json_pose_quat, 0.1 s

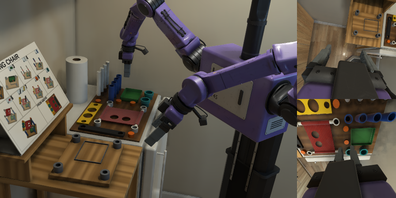R 144 -661 1034, 0 0 -100, -60 -80 0, 24. L 470 26 1152, 38 -40 -83, -73 -69 0, 94. Base. Camera 1059 784 1735, -53 -72 -44, -82 56 7
{"right": {"position": [0.144, -0.661, 1.034], "rotation": [0.002, -0.949, 0.316, 0.000], "gripper": 0.024}, "left": {"position": [0.470, 0.026, 1.152], "rotation": [0.116, 0.879, -0.377, 0.266], "gripper": 0.094}, "base": [0.000, 0.000, 0.000]}

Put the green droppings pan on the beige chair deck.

{"right": {"position": [0.131, -0.675, 0.985], "rotation": [0.002, -0.933, 0.361, 0.000]}, "left": {"position": [0.472, 0.033, 1.147], "rotation": [0.170, 0.822, -0.446, 0.309]}}
